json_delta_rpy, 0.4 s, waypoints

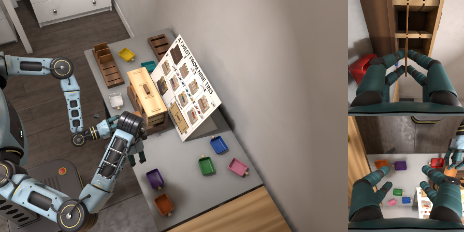R 474 -278 290, 0 0 -100, 0 100 0, 60, tips 19 -38 131, 19 38 131, -19 38 131, -19 -38 131. L 526 -44 103, 100 1 -2, 2 1 100, 0, tips 19 7 130, 19 -6 130, -19 -6 130, -19 7 130. Base. Camera 341 -724 1352, 27 43 -86, 91 -41 8

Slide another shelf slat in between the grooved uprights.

{"right": {"position": {"x": 0.0, "y": -0.2, "z": -0.1}, "thumb": {"thumb_x": 0.0, "thumb_y": 0.5, "thumb_z": -0.2}, "index": {"index_x": 0.0, "index_y": -0.2, "index_z": 0.0}, "middle": {"middle_x": 0.0, "middle_y": -0.1, "middle_z": 0.0}, "ring": {"ring_x": 0.0, "ring_y": 0.2, "ring_z": 0.0}}, "left": {"position": {"x": 7.8, "y": -1.4, "z": 0.6}, "rotation": {"roll": 0.7, "pitch": 0.4, "yaw": 0.5}, "thumb": {"thumb_x": 0.0, "thumb_y": -21.0, "thumb_z": -13.0}, "index": {"index_x": 0.0, "index_y": 34.0, "index_z": -25.0}, "middle": {"middle_x": 0.0, "middle_y": 31.2, "middle_z": -23.2}, "ring": {"ring_x": 0.0, "ring_y": -32.6, "ring_z": -24.0}}, "base": {"forward": 0.2, "left": 0.0, "turn_left": 0.0}}
